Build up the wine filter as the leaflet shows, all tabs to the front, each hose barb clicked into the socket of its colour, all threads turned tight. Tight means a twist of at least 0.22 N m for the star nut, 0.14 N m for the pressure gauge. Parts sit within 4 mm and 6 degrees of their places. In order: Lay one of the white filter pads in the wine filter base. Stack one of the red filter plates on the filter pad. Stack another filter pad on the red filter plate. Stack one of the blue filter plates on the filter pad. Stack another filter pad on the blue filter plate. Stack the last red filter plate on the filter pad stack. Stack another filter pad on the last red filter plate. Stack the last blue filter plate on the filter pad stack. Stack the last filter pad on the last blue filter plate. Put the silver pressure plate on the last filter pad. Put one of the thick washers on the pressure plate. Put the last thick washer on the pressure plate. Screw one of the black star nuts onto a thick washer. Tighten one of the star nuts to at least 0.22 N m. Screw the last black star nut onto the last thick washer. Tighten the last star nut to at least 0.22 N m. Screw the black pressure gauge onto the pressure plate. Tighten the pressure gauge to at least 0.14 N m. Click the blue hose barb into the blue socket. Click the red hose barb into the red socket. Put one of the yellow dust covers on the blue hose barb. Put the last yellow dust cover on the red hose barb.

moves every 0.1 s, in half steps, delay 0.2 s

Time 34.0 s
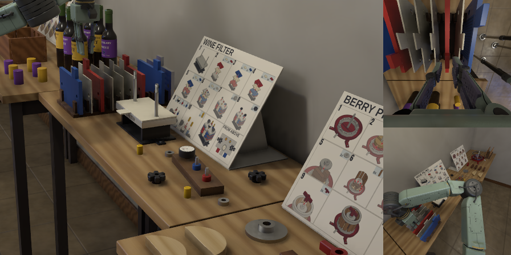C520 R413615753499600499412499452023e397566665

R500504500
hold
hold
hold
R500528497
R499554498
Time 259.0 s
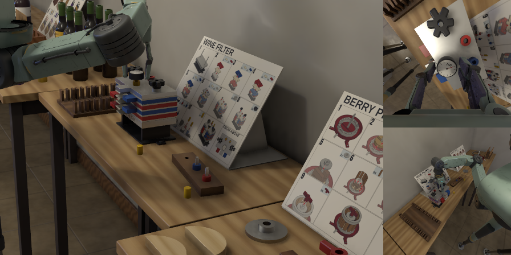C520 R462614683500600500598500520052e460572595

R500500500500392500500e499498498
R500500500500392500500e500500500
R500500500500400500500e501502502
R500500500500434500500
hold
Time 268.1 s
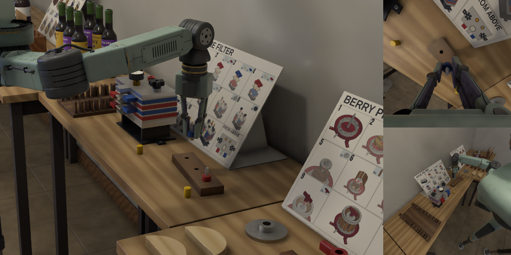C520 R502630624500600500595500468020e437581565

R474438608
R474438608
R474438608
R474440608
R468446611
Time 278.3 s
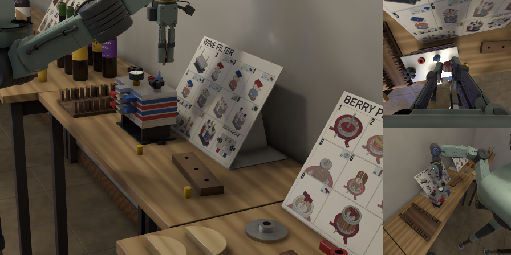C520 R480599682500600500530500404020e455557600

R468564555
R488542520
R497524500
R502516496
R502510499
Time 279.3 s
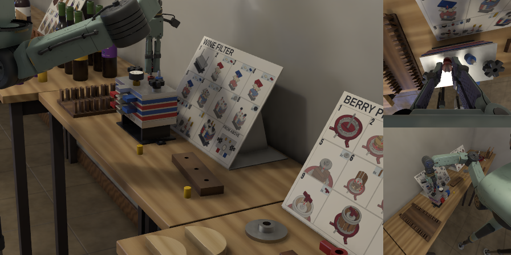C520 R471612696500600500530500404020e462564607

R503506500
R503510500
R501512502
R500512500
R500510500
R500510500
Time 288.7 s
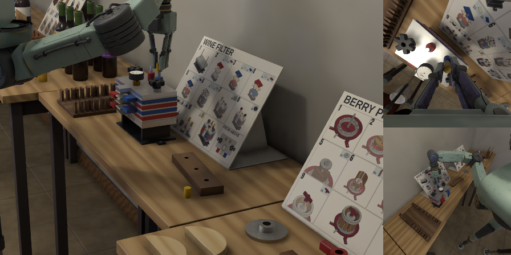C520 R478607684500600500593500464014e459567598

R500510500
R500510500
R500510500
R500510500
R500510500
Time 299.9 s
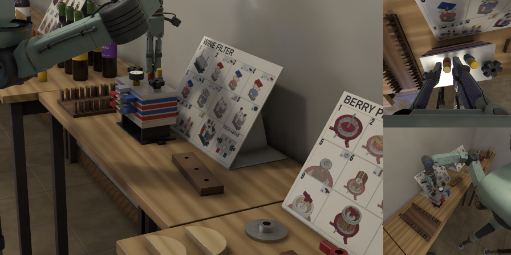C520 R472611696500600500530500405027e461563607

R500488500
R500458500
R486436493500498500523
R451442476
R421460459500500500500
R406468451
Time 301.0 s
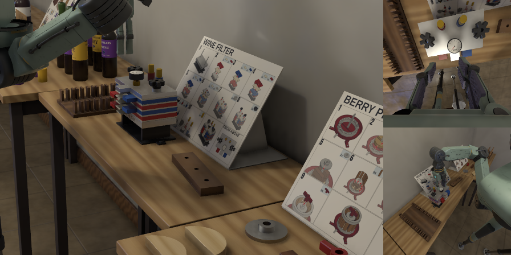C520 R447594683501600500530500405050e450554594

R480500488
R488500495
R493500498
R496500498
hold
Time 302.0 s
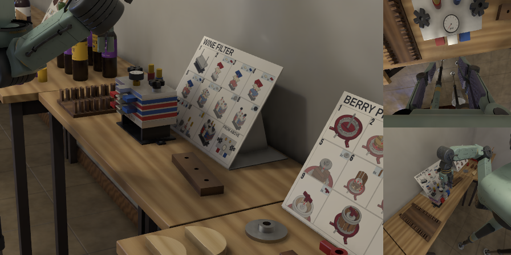C520 R439593678500600500530500405050e448553591

hold
hold
hold
hold
hold
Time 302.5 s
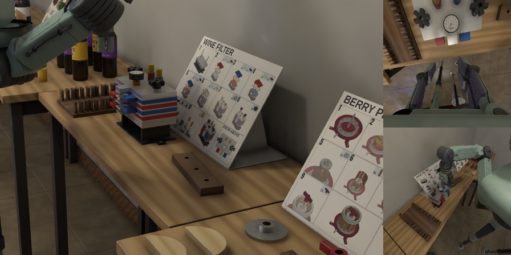C520 R439593678500600500530500405050e448553591

done
